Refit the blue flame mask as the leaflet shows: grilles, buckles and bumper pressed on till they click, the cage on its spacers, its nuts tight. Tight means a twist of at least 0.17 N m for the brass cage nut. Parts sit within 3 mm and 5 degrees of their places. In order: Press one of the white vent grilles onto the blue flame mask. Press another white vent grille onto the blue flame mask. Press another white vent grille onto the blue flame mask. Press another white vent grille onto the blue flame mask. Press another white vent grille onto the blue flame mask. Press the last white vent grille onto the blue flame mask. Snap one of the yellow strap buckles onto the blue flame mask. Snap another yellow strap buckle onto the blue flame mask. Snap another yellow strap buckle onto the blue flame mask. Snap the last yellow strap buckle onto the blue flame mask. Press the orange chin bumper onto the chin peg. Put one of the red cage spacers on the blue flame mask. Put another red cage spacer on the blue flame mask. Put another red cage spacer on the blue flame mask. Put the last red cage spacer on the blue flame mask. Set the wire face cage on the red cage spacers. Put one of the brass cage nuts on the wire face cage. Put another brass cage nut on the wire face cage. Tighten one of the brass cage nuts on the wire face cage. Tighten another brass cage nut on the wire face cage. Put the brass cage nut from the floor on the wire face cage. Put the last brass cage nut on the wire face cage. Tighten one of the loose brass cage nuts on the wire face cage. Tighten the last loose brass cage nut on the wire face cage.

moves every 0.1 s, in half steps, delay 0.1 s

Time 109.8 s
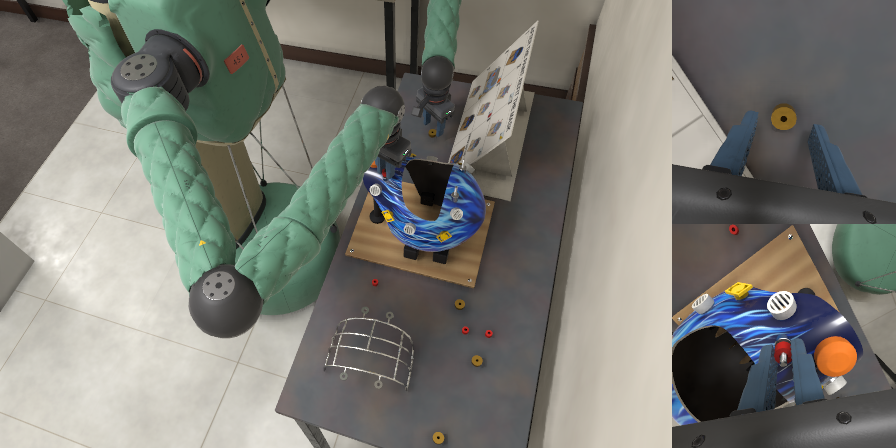C558 R502763449501600500422500563015e432699344 L539821531500600500443500582048e547709643

R495504498500500500500e503500501
hold
R497494499
R500470500
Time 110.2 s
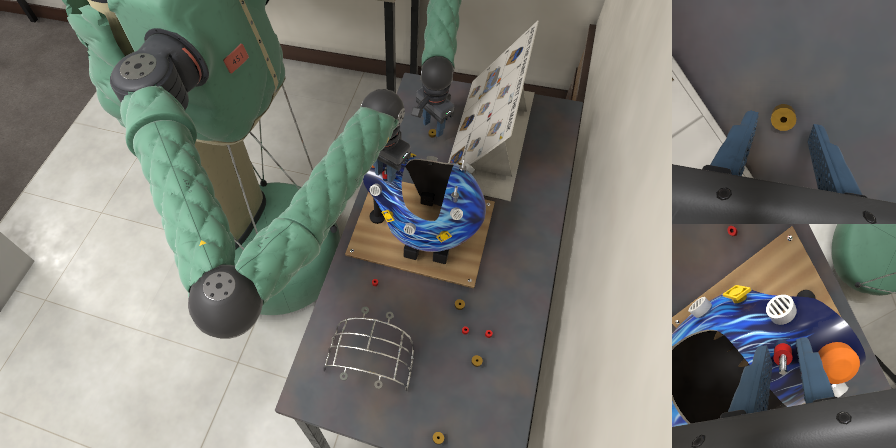C558 R502764449500600500422500563025e432699344 L539821531500600500443500582048e547708643

R499444496500500500512
R493432481
R487442460500502500507
R481492439500506500500
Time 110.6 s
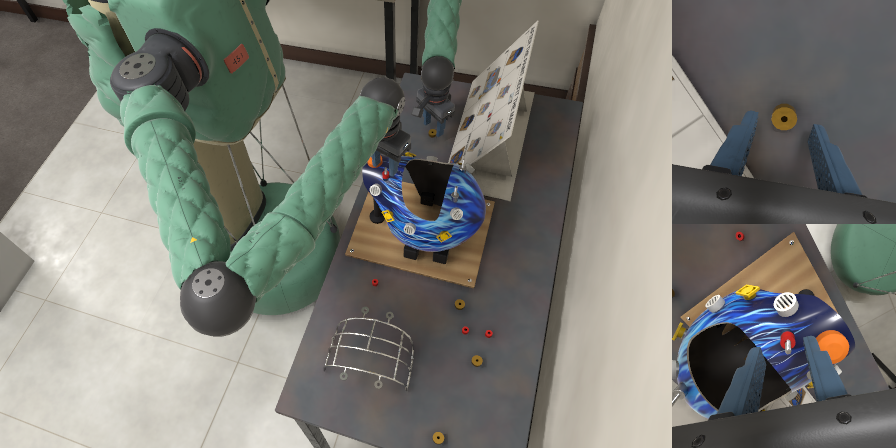C558 R502755447500600500422500563037e430695343 L539821531500600500443500582048e547708643

R477546423500510500500e428528474
R478572419500512500500e427536476
R479574422500510500500e433538480
R480576424500512500500e434538484
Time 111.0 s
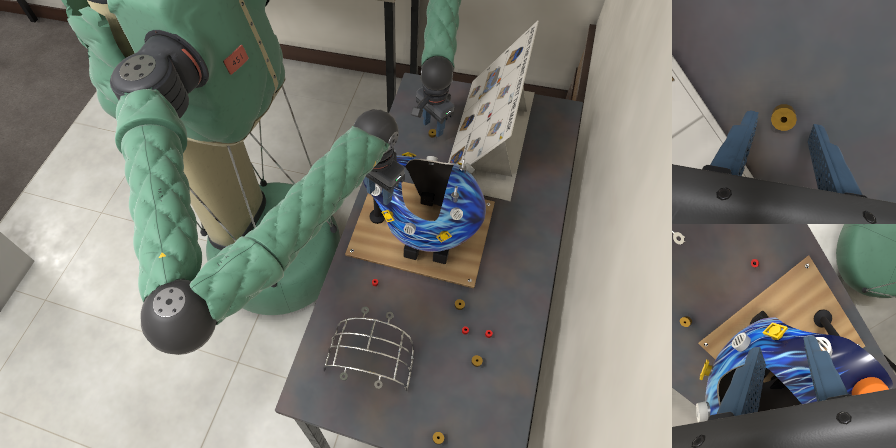C558 R498761432500600500426500567037e415698337 L539821531500600500443500582048e547709643

R479578427500512500500e437534487
R480588437499512498500
R485594450497512499500
R489602466498510501500
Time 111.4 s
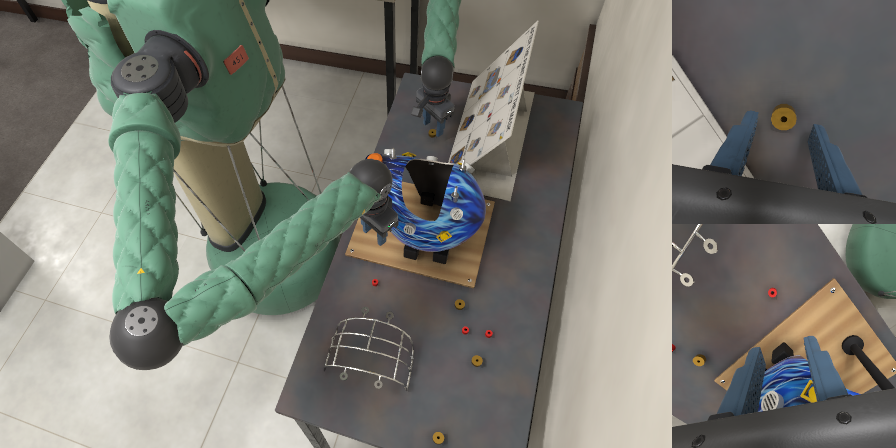C558 R493782415500600501433500574037e400706334 L539820531500600500443500582048e547709644

R493606477500510500500e499542503
R494610485499512498500e506542504
R495608491499512498500e515542507
R496592495500508500500e518542508
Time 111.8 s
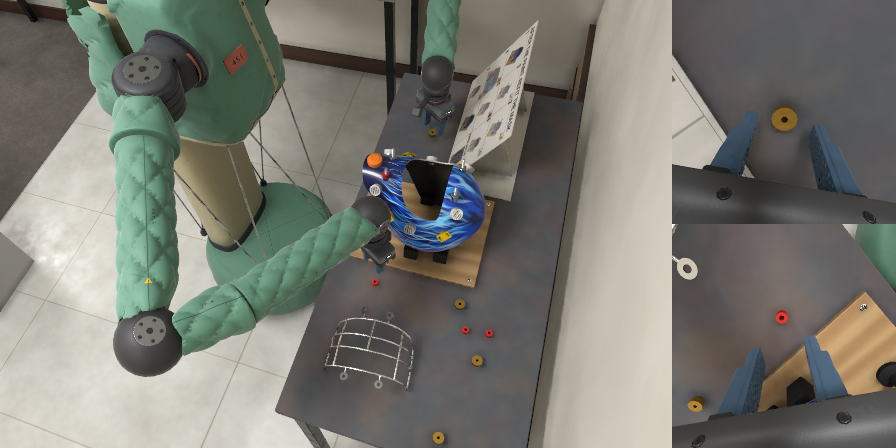C558 R492806410500600500440500580037e397715334 L539821531500600500443500582048e547709643

R499572498500506500500e518538508
R498552501e515530507
R498532501e512518504
R498512501
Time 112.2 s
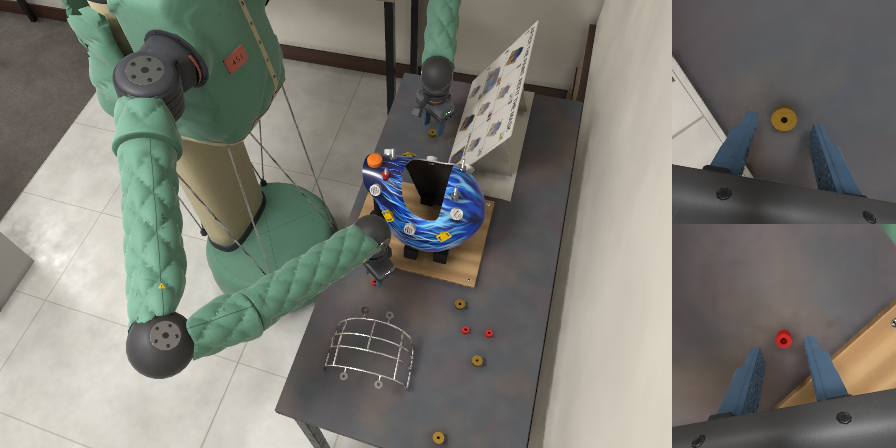C558 R492821410500600500443499582037e399722335 L539821531500600500443500582048e547709643

R498502501
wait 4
R499496503
hold
hold
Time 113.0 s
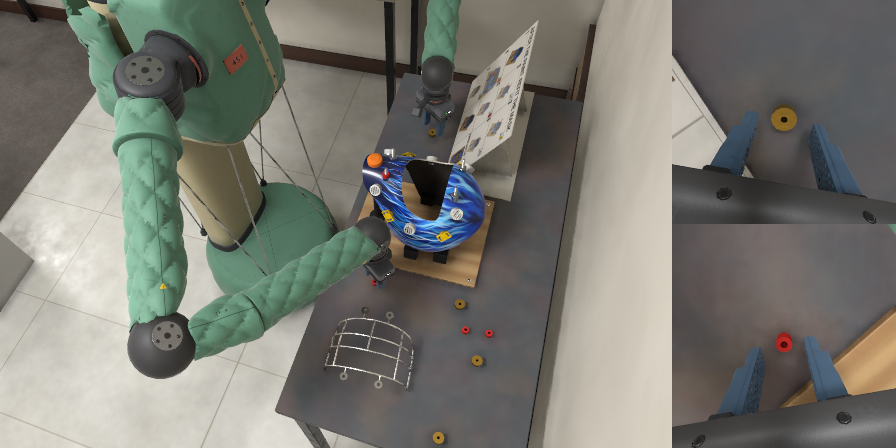C558 R492822410500600500443500582037e399723336 L539821531500600500443500582048e547709643

hold
R498514501
R497528499
R497524499
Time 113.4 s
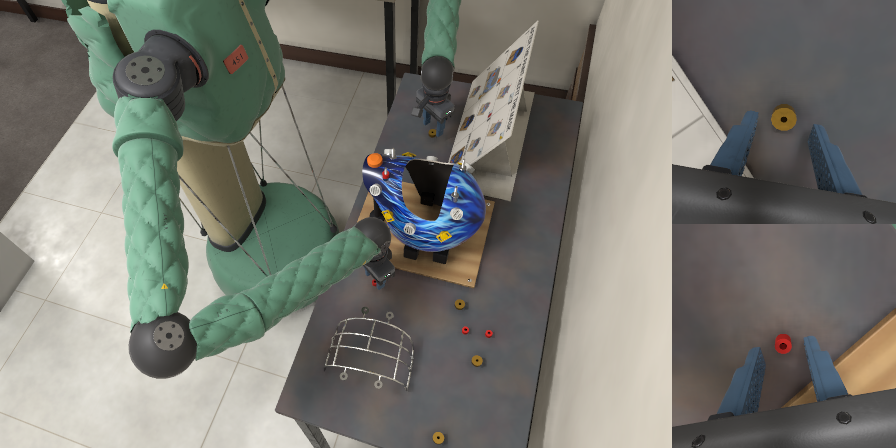C558 R492823410500600500443500582037e400724336 L539821531500600500443500582048e547709643

R500514500
R501506502
hold
hold
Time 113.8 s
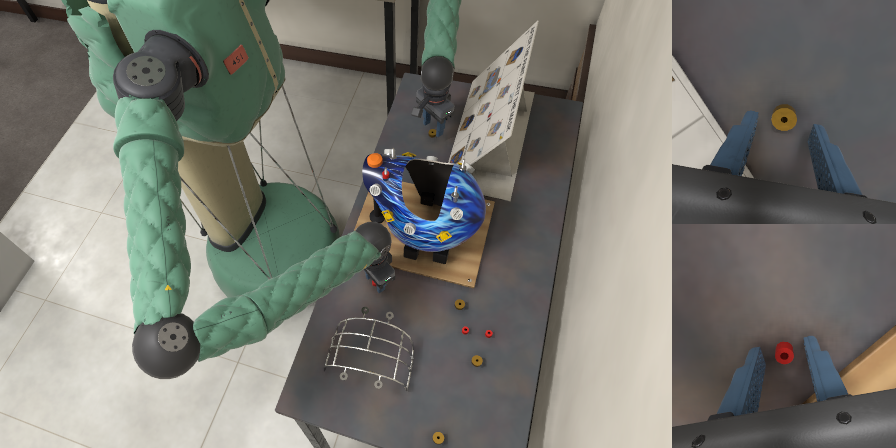C558 R492827410500600500443500582037e400726336 L539821531500600500443500582048e547709643

R498496501499500498463
hold
R498498501500500500500
hold
hold
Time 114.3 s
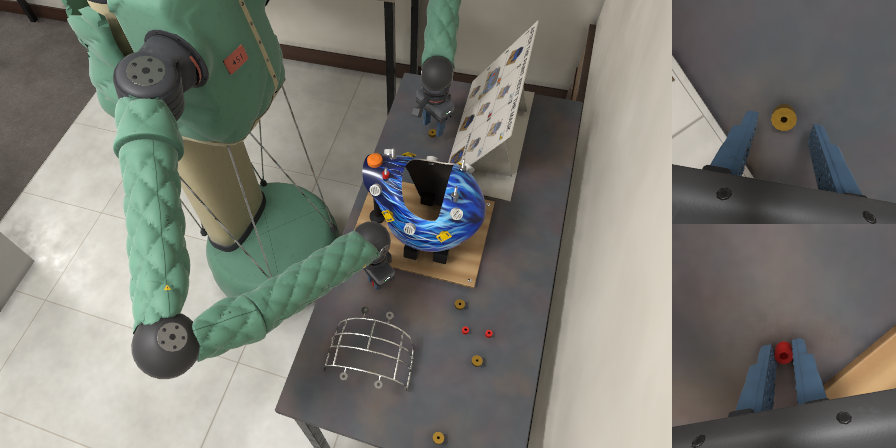C558 R492827410500600500443500582015e400726336 L539821531500600500443500582048e547709643

hold
R498494501
R498472501
R498444501
R498414501500498500500e498462494
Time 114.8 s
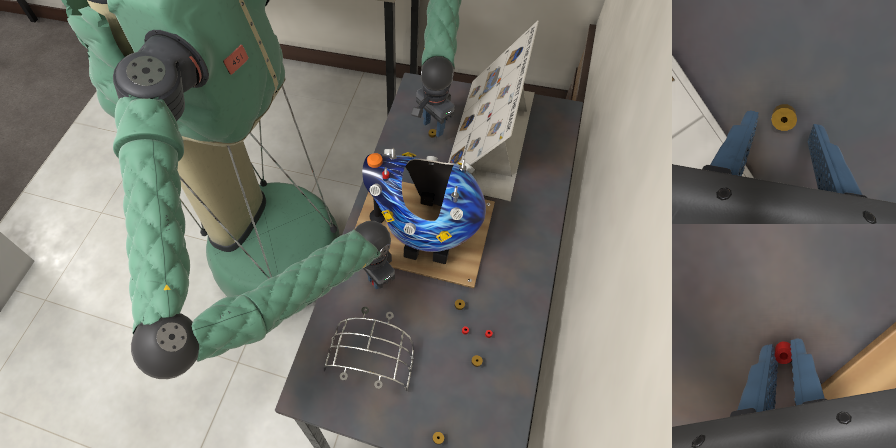C558 R492827410500600500443500582015e400725336 L539821531500600500443500582048e547709643

R499394503500496500500e495456493
R500384504500494500500e499456496
R498384507501492502500e501458497
R501384508501490502500e503456497
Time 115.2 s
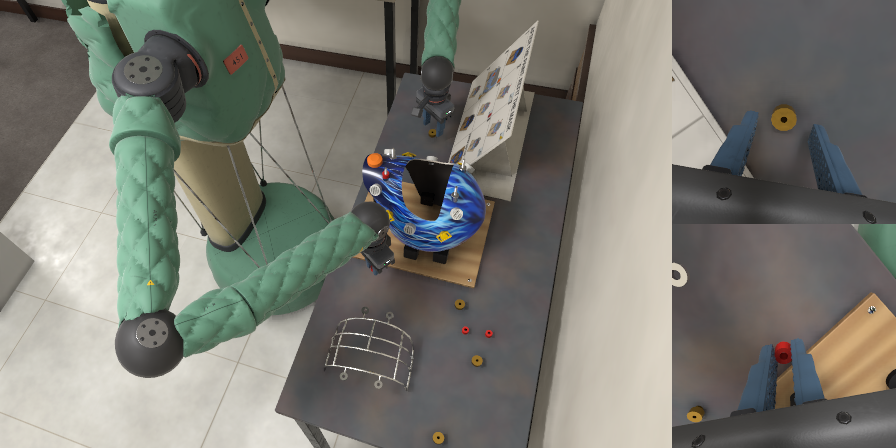C558 R492804410501600500440500580015e396716334 L539821531500600500443500582048e547709643

R504384509500492500500e506458498
R501386515500492500500e511460500
R503384518500492500500e518456502
R504386522498490501500
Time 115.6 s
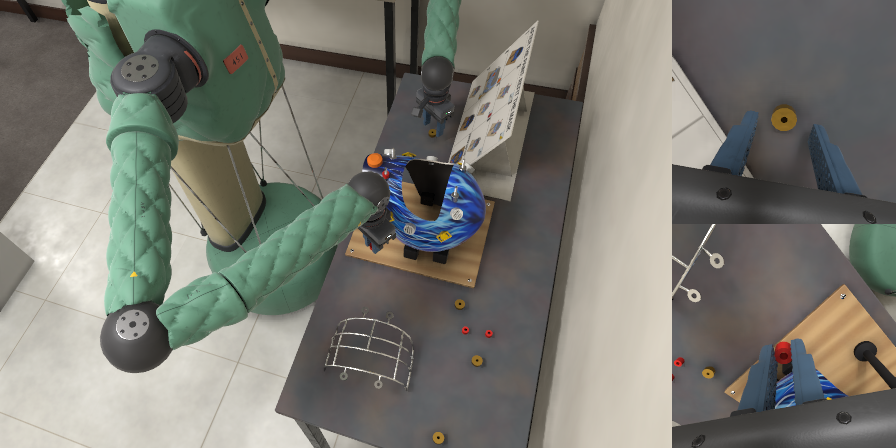C558 R493780412501600500435500576015e395706333 L539821531500600500443500582048e547709643

R507392529498490501500
R511402547501492502500
R517416566501492502500
R521436584500492500500e592464523
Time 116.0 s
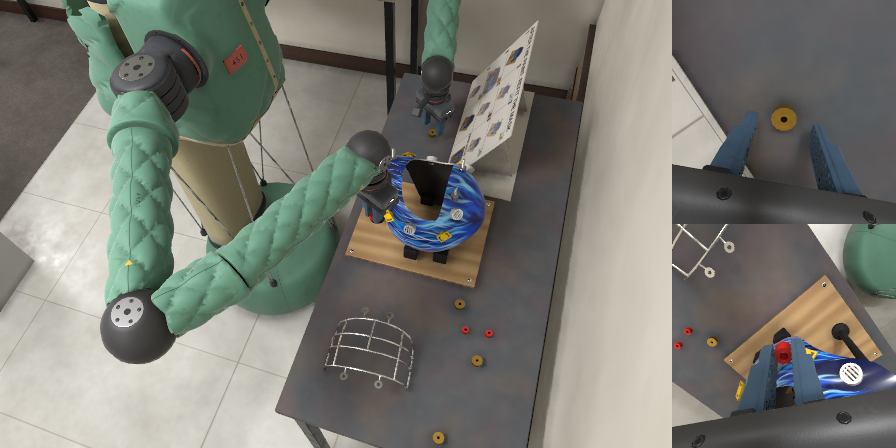C558 R495757419500600500430500572015e401697334 L539820531500600500443500582048e547709643

R526450597500492500500
R527460605500492500500
R528466607502492499500
R526476608502490499500e612484548
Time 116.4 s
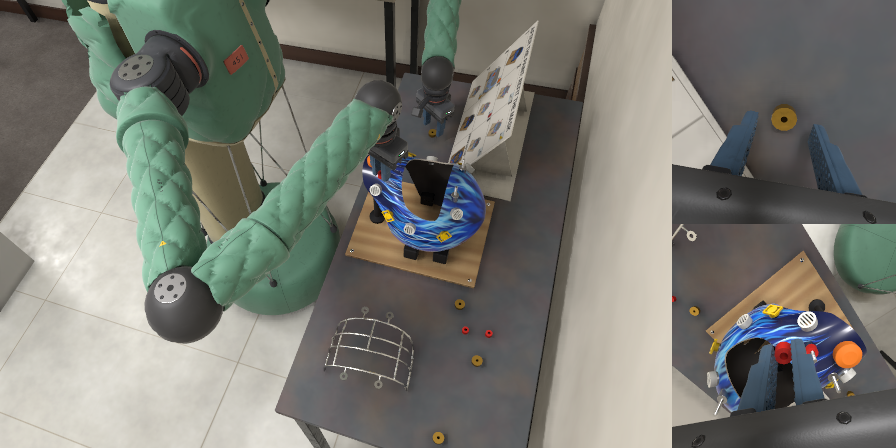C558 R500745439500600499426500567015e422690340 L539821531500600500443500582048e547709643

R524488602502492499500e608486553
R519514578500494500500
R512536549
R504540522
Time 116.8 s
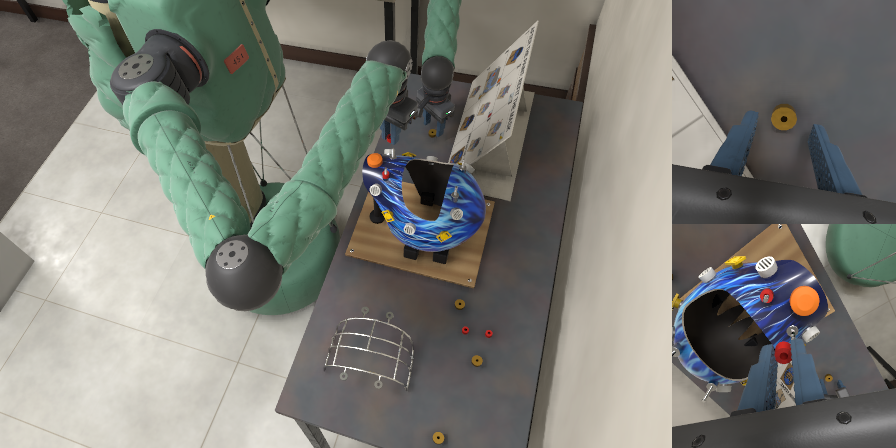C558 R506744460500600499422500563015e444687351 L539821531500600500443500582048e547709643

R498530507
R496514501
hold
hold
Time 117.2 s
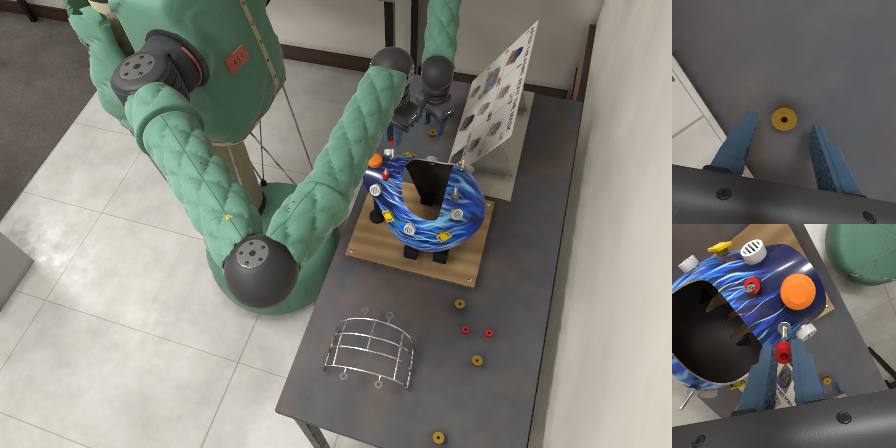C558 R507751463500600500422500563015e448691352 L539821531500600500443500582048e547709643

hold
R497500499
hold
R497504497
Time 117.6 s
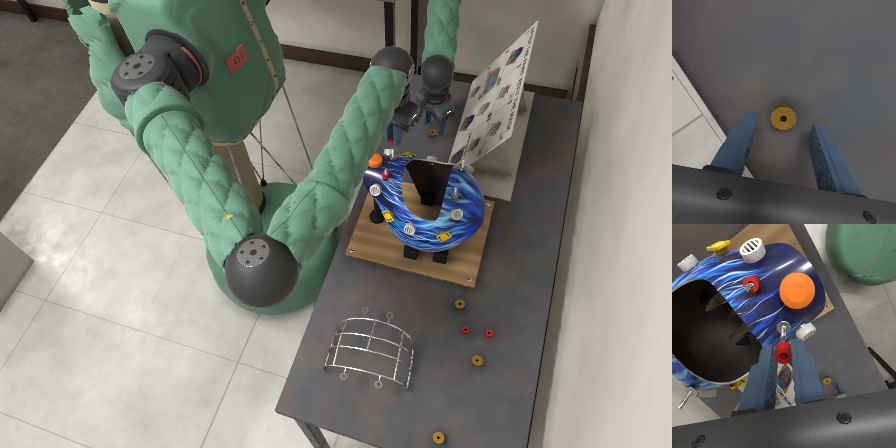C558 R507751463500600500422500563015e448691352 L539821531500600500443500582048e547709643

R495514498
R495520498
R497518499
R497516499
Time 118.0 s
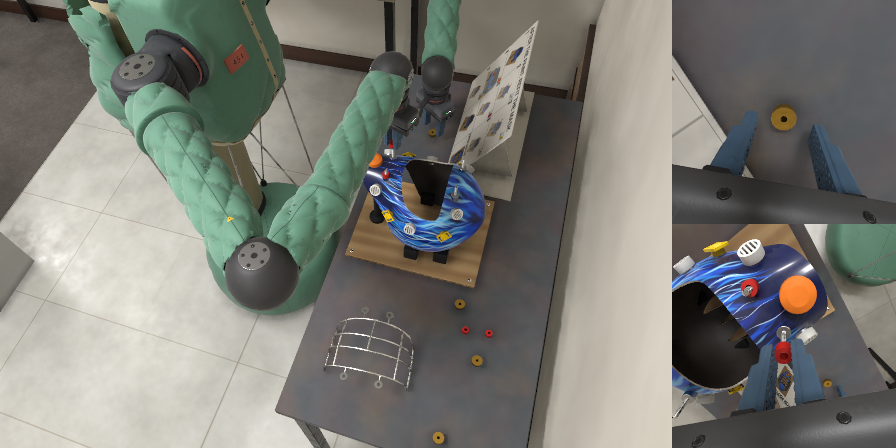C558 R507754463500600500422500563015e448693352 L539821531500600500443500582048e547709643

R497514499
R497510499
hold
R496500500
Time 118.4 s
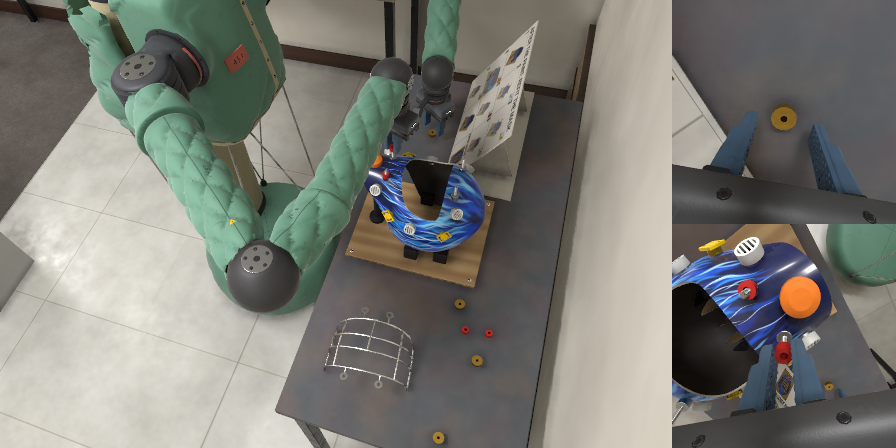C558 R507757463500600500422500563015e448695352 L539821531500600500443500582048e547709643

hold
hold
R497514499
R497528499e505516502
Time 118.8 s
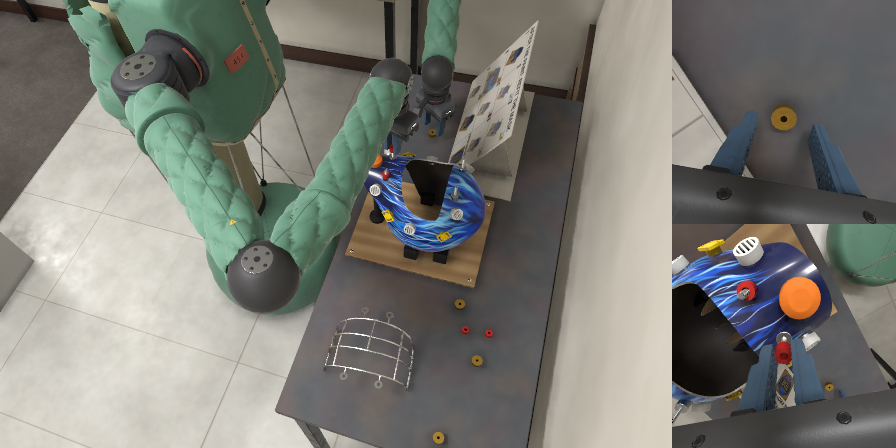C558 R507758463500600500422500563015e448695352 L539821531500600500443500582048e547709643

R497528499
R497520499501500497514
R496512500502500499510
hold
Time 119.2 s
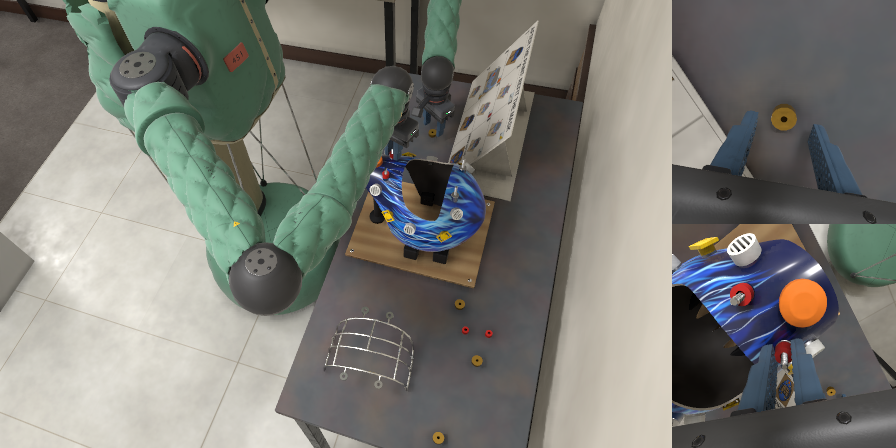C558 R507764463500600500422500563015e448698352 L539821531500600500443500582048e547708643

R497498499
R497492499
R497468499
R497440499500500500512
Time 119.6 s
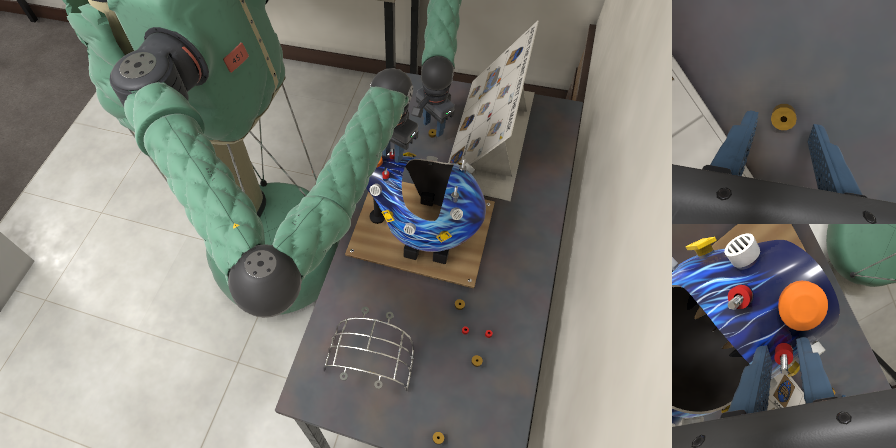C558 R507764463500600500422500563025e448698352 L539821531500600500443500582048e547708643

R499418492
R503412480500504500513e483454494
R515426449500510500500
R525450420500516500500
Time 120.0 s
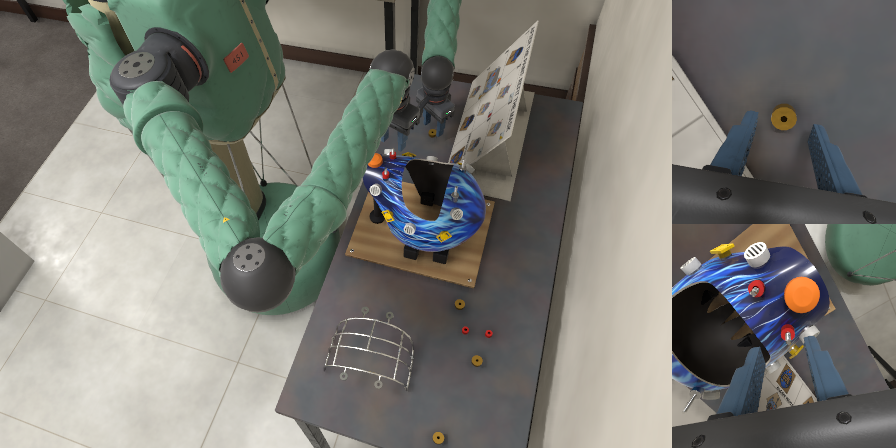C558 R507751462500600500422500563038e446690351 L539821531500600500443500582048e547708643

R529484401500522500500
R528514393500526500500
R529536395500526500500e450526476
R531546401499526498500e459526481
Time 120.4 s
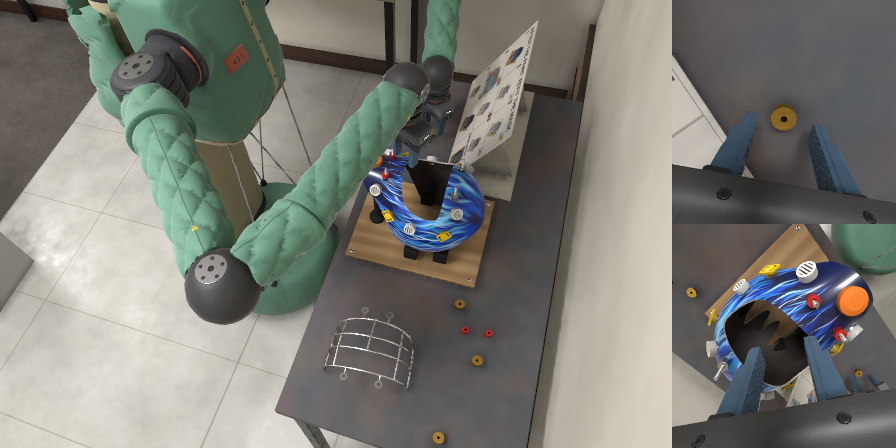C558 R514745441500600501433499575038e432690344 L539821531500600500443500582048e547709643

R529548408497526499500
R528552410498526501500
R530556410500526500500
R533560411499526498500
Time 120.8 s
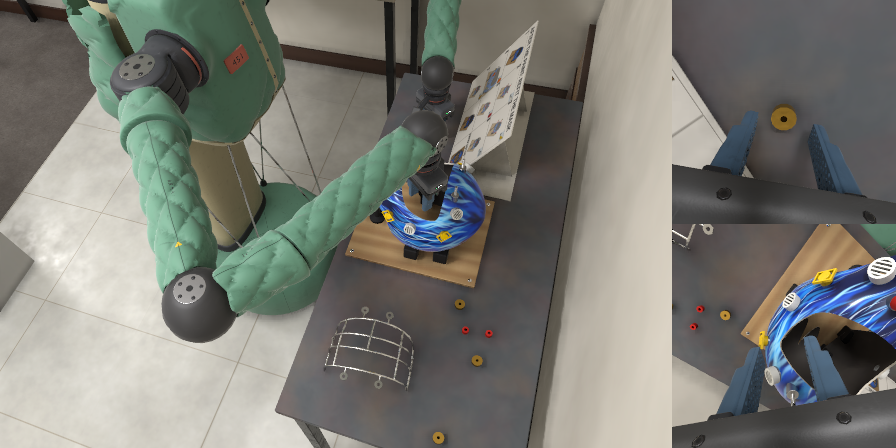C558 R521756420499600500449500586038e423695340 L539821531500600500443500582048e547709643

R535562412499526498500e490528495
R535562418499526498500e502526499
R536568420497526499500e510530503
R540572425499524498500e517534506
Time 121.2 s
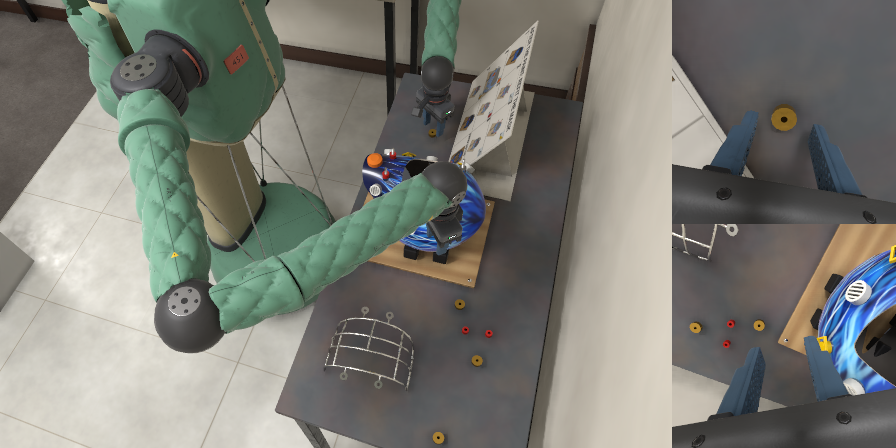C558 R528769401500600501467499594038e419701339 L539821531500600500443500582048e547709643

R542576431499526498500
R542580437499526498500
R540588447499526498500
R534590455499524498500e539544517
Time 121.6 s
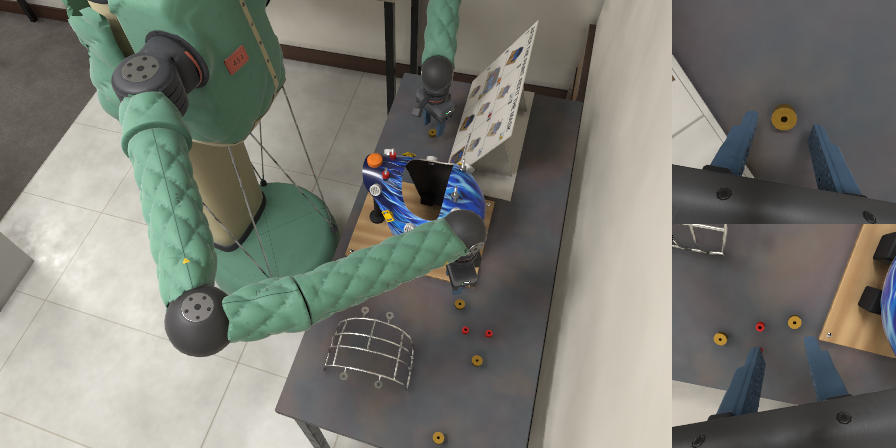C558 R538787386500600500486500599038e421708340 L539821531500600500443500582048e547709644

R529596463499524498500e539546519
R524600472499524498500e540550521
R514592482500516500500
R507576489499510498500
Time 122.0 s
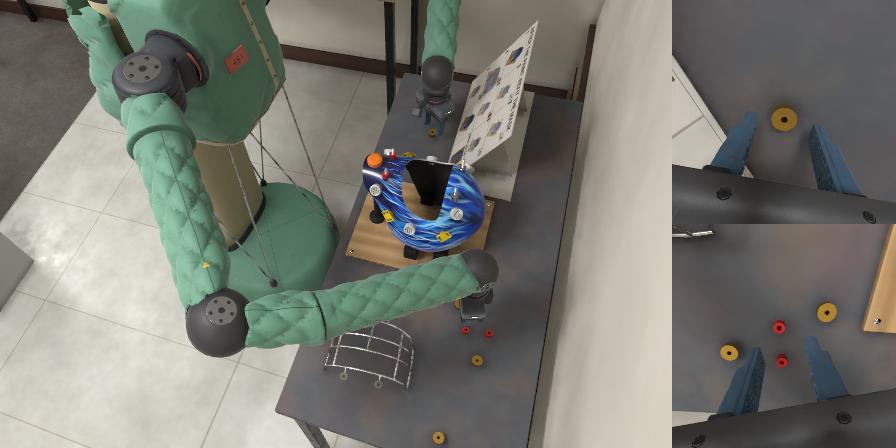C558 R544808377500600501504499600038e427717342 L539821531500600500443500582048e547709643

R504554499
R500534500
R498516501
hold
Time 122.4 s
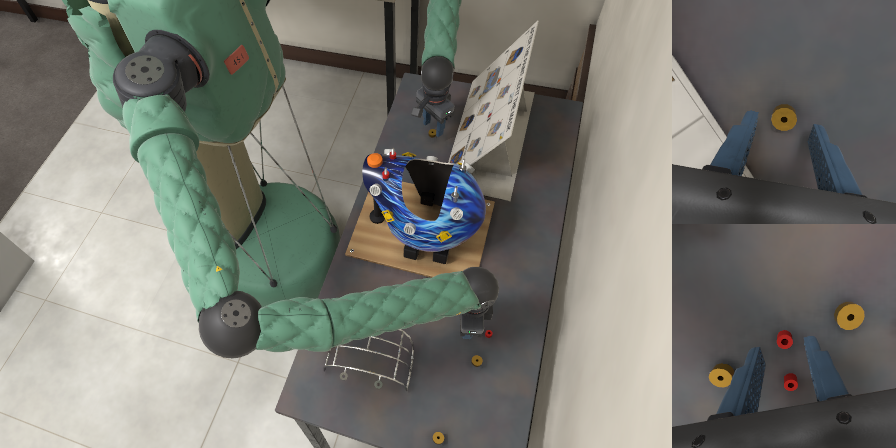C558 R546821375500600500509500600038e429724344 L539821531500600500443500582048e547709643

hold
hold
R499512503
R500526504
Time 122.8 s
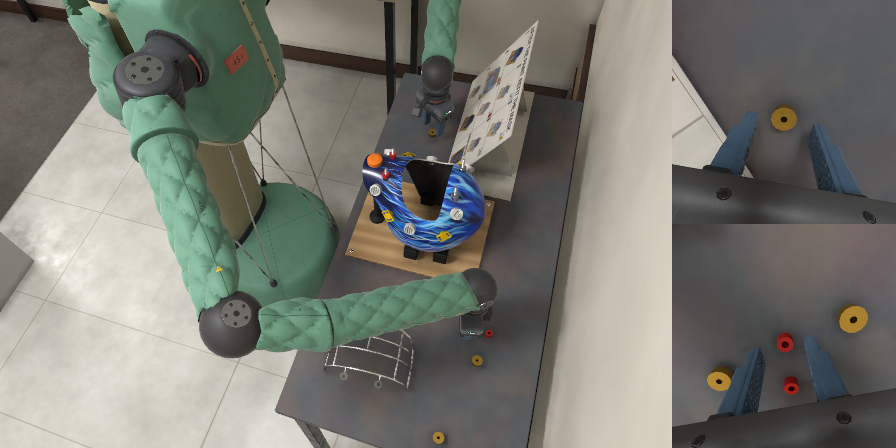C558 R546822375501600500509500600038e429724344 L539821531500600500443500582048e547709643

R500526504
R501514502e519508510
R498504501
hold
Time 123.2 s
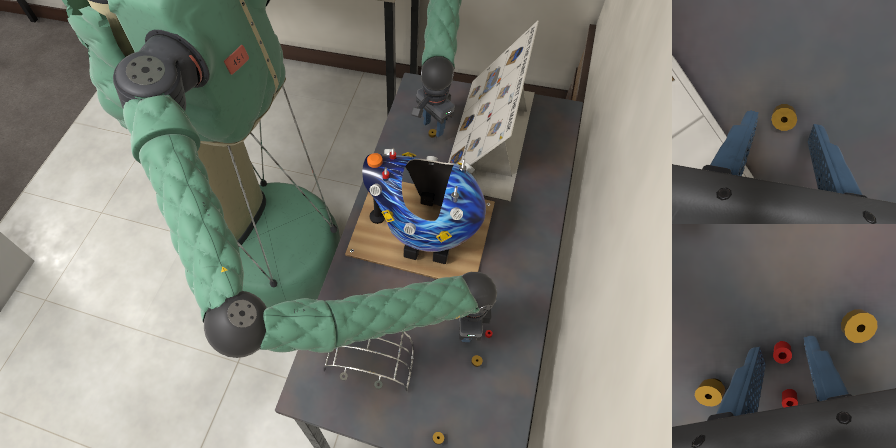C558 R546827376501600500509500600038e430726345 L539821531500600500443500582048e547709643

hold
R497496499500500500462
hold
R500498500
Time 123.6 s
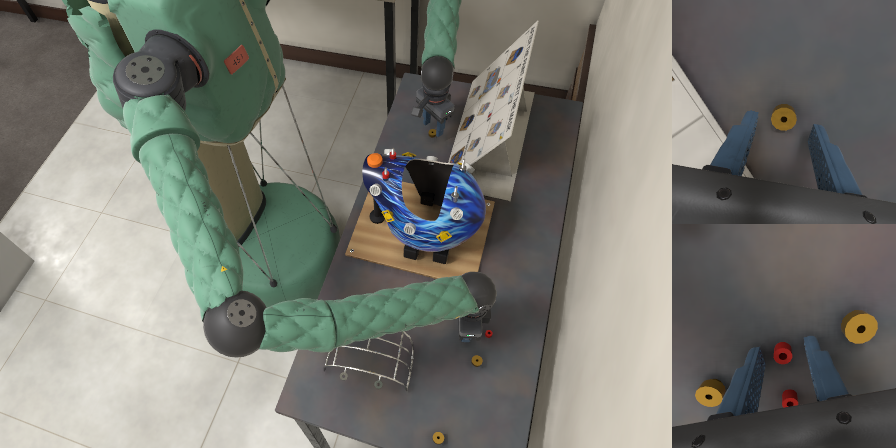C558 R546827375501600500509500600038e430726345 L539821531500600500443500582048e547709643

hold
hold
hold
R498492501
R499472503
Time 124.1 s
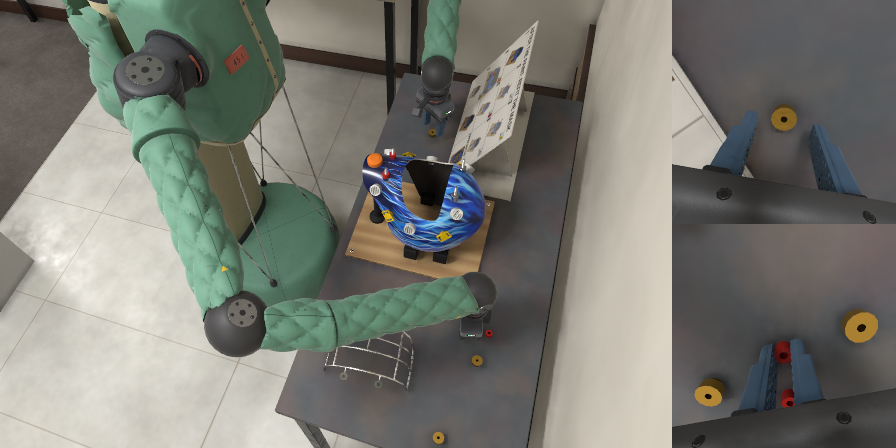C558 R546827376501600500509500600014e431726345 L539821531500600500443500582048e547709643

R503446507500502500500
R512418521500510500500
R522402535500518500500e531466508
R530398544499526503500e539464513
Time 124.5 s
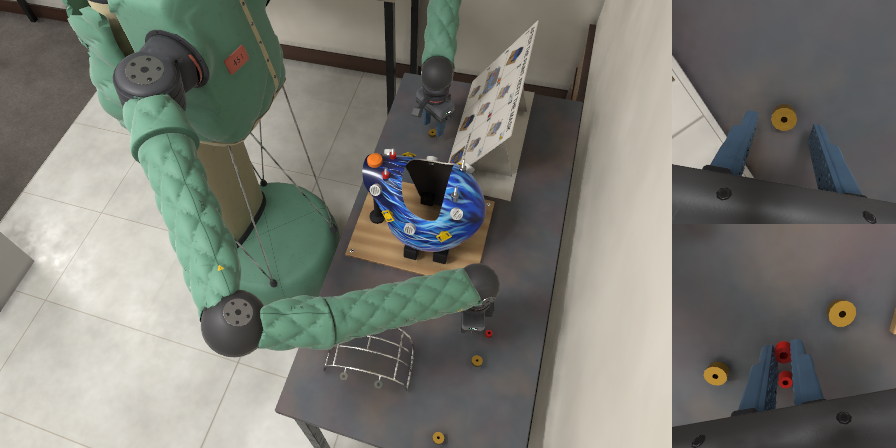C558 R547817378501600500512500599014e430723344 L539821531500600500443500582048e547709644

R532406552501530502500e548472518
R537414559500532500500e553474523
R540414562500532500500
R535416566500532500500
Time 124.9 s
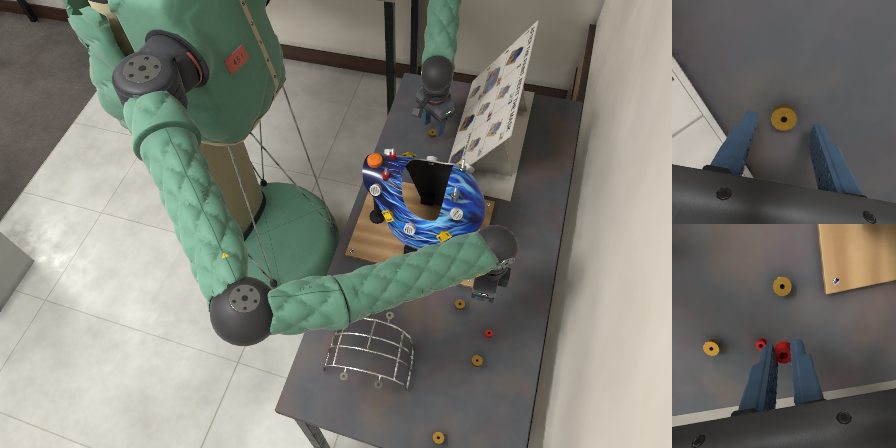C558 R553799387500600500530500595014e437714347 L539821531500600500443500582048e547709643

R529416570500534500500
R520414576500534500500e549472527
R509416580500532500500e547470527
R498420575500532500500e538470522 Le507496489
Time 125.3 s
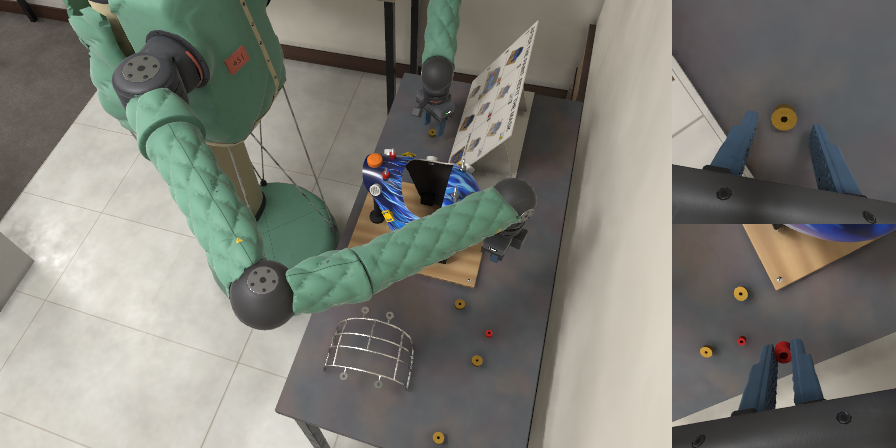C558 R562779404500600500556500583014e447707351 L539821531500600500443500582048e547709644

R489420579502532499500e533470520
R478426579502532499500e531476520
R474424578500532500500e526474518
R466430581501532502500e529474521
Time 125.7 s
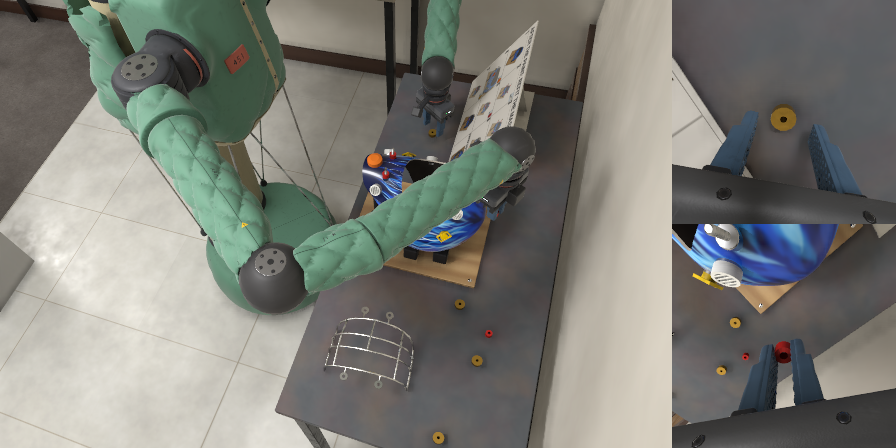C558 R561764419501600500572500570014e452699354 L539821531500600500443500582048e547708643

R461432583501532502500e527474520
R460436588502534499500e527470522
R460454586502530499500e530484523
R464482575500522500500e529500521
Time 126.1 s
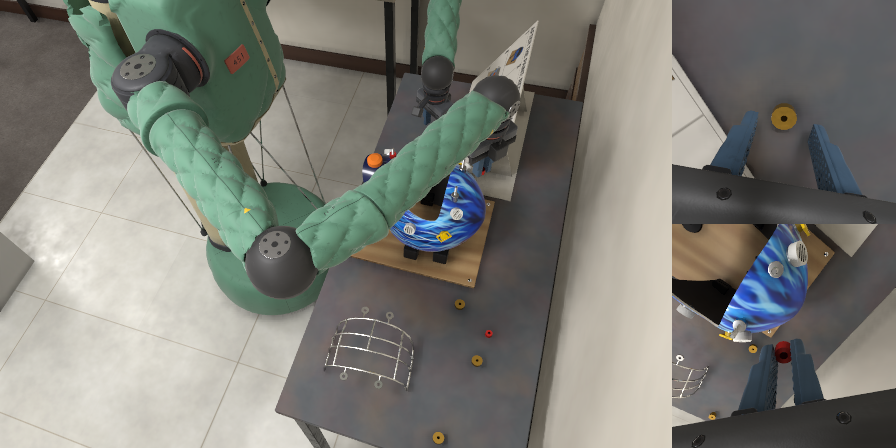C558 R553748439500600500588500547014e456692357 L539821531500600500443500582048e547708643

R472510557501514502500e526510518
R484528532
R492526512
R494514500
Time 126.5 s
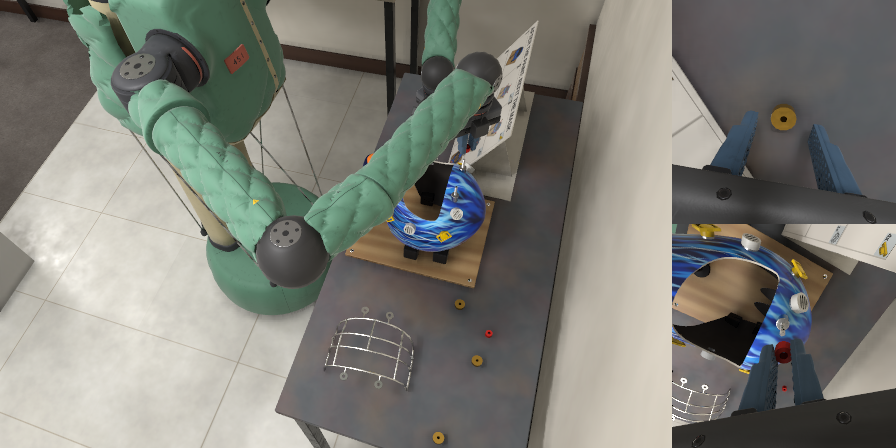C558 R548748452500600500593500537014e460692361 L539821531500600500443500582048e547708643

hold
hold
hold
hold
